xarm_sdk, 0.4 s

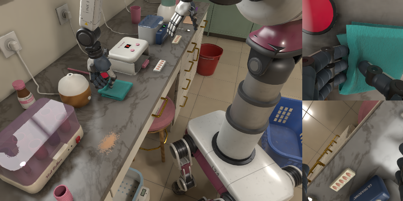R 549 17 915, 0 0 -100, 0 100 0, 126, tips 0 -75 145, 23 74 147, 0 74 147, -23 74 147. L 397 476 811, -10 -12 -99, -64 -75 16, 15, tips 0 18 145, 23 -16 146, 0 -15 147, -23 -16 146. Camera -343 584 1403, 66 -29 -69, -40 -92 0
right.set_servo_cartesian([548.9, 17.3, 914.8, 180.0, 0.0, -180.0])
right.set_gripper_position(850)
right.move_thumb(0.0, -75.3, 145.1)
right.move_index(23.0, 73.6, 146.7)
right.move_middle(0.0, 73.6, 146.7)
right.move_ring(-23.0, 73.6, 146.7)
left.set_servo_cartesian([396.6, 475.5, 810.7, 171.0, 0.0, -40.6])
left.set_gripper_position(102)
left.move_thumb(0.0, 17.6, 144.8)
left.move_index(23.0, -15.7, 146.5)
left.move_middle(0.0, -15.2, 146.8)
left.move_ring(-23.0, -16.0, 146.5)

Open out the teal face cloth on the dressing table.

left.set_servo_cartesian([395.4, 473.2, 810.6, 171.0, 0.0, -40.6])
left.set_gripper_position(40)
left.move_thumb(0.0, 12.2, 143.1)
left.move_index(23.0, -12.3, 145.6)
left.move_middle(0.0, -11.3, 146.0)
left.move_ring(-23.0, -12.7, 145.6)
